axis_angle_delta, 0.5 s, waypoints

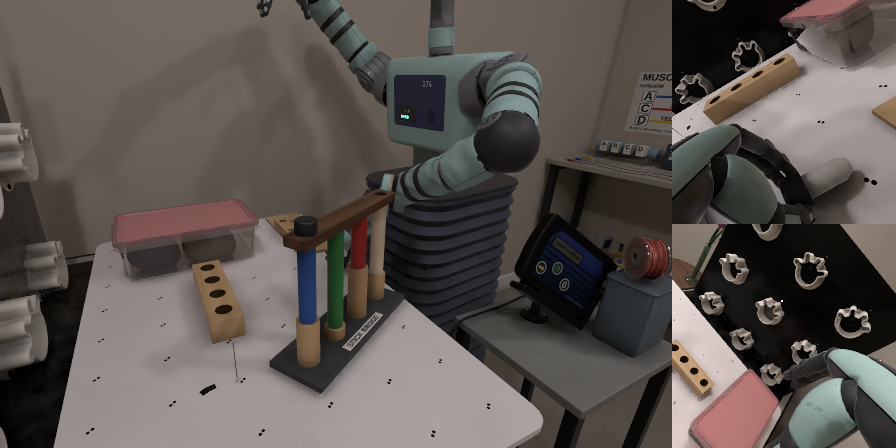R 428 -68 557, 0 0 -100, 100 0 0, 81, tips 13 -10 103, 18 89 104, 3 89 105. L 393 102 32, 1 -28 -96, -100 -3 0, 26, tips 13 -18 104, 18 -57 105, 4 -57 105. Base. Camera 814 762 429, -49 -79 -36, -85 52 1

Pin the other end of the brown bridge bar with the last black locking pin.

right position: 0.0 0.0 0.0; rotation: 0.99 -0.16 -0.02 0.1
left position: 0.2 0.8 10.2; rotation: 0.96 0.18 0.20 14.3; gripper: 1.2; thumb: 0.1 -1.3 -0.3; index: 0.0 0.9 -0.2; middle: 0.0 0.5 -0.2
